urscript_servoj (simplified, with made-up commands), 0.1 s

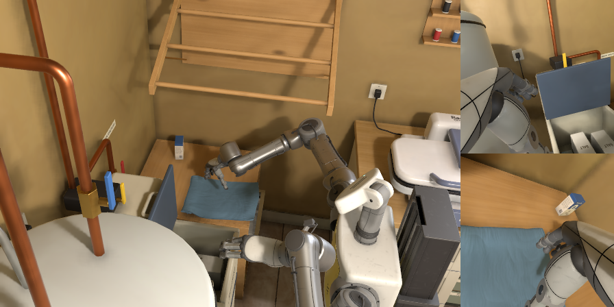R joints 44 86 -65 101 55 -61 80, 600 -586 103, -13 6 -99, 75 -65 -13, 104, tips 9 -10 133, 25 112 135, 7 113 136, -12 113 131. L joints 110 96 -48 135 -83 76 -92, 389 166 555, 34 -40 -85, -94 -12 -32, 104, tips 9 10 133, 25 -112 135, 6 -113 135, -11 -113 131. Torso joints 448. Camera 330 1039 1595, 10 -77 -63, -99 -16 4
right: servoj([0.7729, 1.5035, -1.1348, 1.7680, 0.9575, -1.0571, 1.4037])
right: rq_move(0)
right: set_thumb([0.009, -0.010, 0.133])
right: set_index([0.025, 0.112, 0.135])
right: set_middle([0.007, 0.113, 0.136])
right: set_ring([-0.012, 0.113, 0.131])
left: servoj([1.9242, 1.6771, -0.8308, 2.3490, -1.4468, 1.3341, -1.6080])
left: rq_move(0)
left: set_thumb([0.009, 0.010, 0.133])
left: set_index([0.025, -0.112, 0.135])
left: set_middle([0.006, -0.113, 0.135])
left: set_ring([-0.011, -0.113, 0.131])
set_torso([0.448])

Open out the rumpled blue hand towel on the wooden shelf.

right: servoj([0.8153, 1.4534, -1.1392, 1.6715, 1.0304, -1.0017, 1.1746])
right: set_thumb([0.008, -0.010, 0.133])
right: set_index([0.025, 0.112, 0.136])
